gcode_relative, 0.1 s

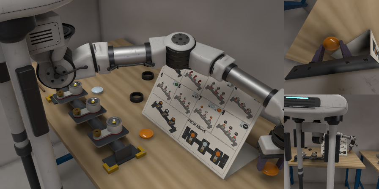R 659 -480 48, 11 17 -98, -84 54 0, 49. Base. Camera -18 -770 711, 50 68 -54, 80 -59 -1

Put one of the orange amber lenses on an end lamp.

G91 G1 X-0.3 Y0.1 Z0.9 A0.0 B0.0 C0.0 S38.8
